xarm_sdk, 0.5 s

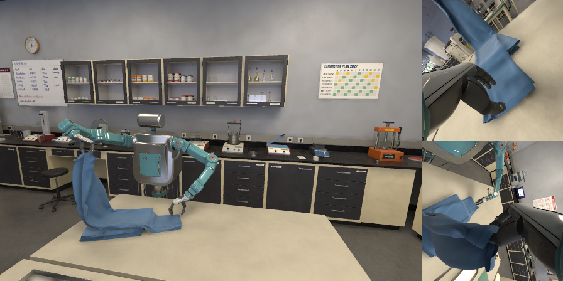R 602 -131 465, 35 24 -90, -50 87 4, 1, tips 15 36 125, 22 52 126, 5 53 127. L 415 362 64, 6 -11 -99, -48 87 -12, 50, tips 15 -15 124, 21 -79 125, 4 -79 125. Base. Camera 1535 862 778, -96 -23 -18, -24 97 1
right.set_servo_cartesian([601.5, -130.9, 464.9, 177.4, 25.2, -151.3])
right.set_gripper_position(7)
right.move_thumb(14.8, 36.4, 125.3)
right.move_index(21.9, 51.6, 125.9)
right.move_middle(5.0, 52.7, 126.7)
left.set_servo_cartesian([414.8, 362.3, 64.1, -172.9, 0.0, -151.2])
left.set_gripper_position(439)
left.move_thumb(15.1, -14.7, 124.1)
left.move_index(20.8, -79.2, 125.1)
left.move_middle(3.8, -79.5, 125.3)
base.move(0.0, 0.0, 0.0)

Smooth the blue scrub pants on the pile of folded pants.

right.set_servo_cartesian([608.5, -143.8, 447.9, 177.4, 25.2, -151.5])
right.set_gripper_position(0)
right.move_thumb(19.2, 69.4, 110.8)
right.move_index(18.7, 30.7, 115.7)
right.move_middle(5.0, 40.5, 119.9)
left.set_servo_cartesian([414.9, 363.1, 32.1, -172.6, -0.3, -150.7])
left.set_gripper_position(443)
left.move_thumb(15.2, -14.4, 124.1)
left.move_index(20.7, -79.4, 125.1)
left.move_middle(3.8, -79.6, 125.3)
base.move(0.0, 0.1, 0.0)
